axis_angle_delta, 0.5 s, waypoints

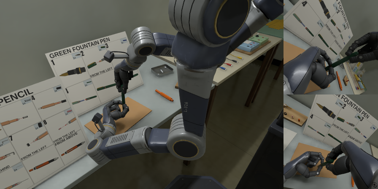R 411 166 173, -9 11 -99, 98 -16 -10, 4, tips 14 35 125, 24 53 126, 6 55 126, -10 40 58, -21 40 53. L 408 159 99, 4 -100 5, -99 -3 10, 0, tips 18 -35 106, 19 -55 108, 6 -45 63, -10 -43 57, -20 -38 54. Base. Camera -101 520 611, 60 -53 -60, -66 -75 0

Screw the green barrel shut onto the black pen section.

right position: -0.2 0.2 0.1; rotation: -0.11 0.11 -0.99 35.7; gripper: 0.0; thumb: 0.4 1.2 -0.4; index: -0.2 -0.6 -0.3; middle: 0.0 -0.7 -0.3; ring: -0.1 0.1 -0.1; little: 0.0 0.2 -0.1
left position: 0.0 0.0 0.0; rotation: -0.03 0.93 -0.36 0.1; gripper: 0.0; thumb: 0.2 -1.9 -1.1; index: 0.3 1.7 -1.3; middle: 0.0 0.0 0.1; ring: 0.0 0.1 0.0; little: 0.1 0.0 0.0
base: 0.0 0.0 0.0
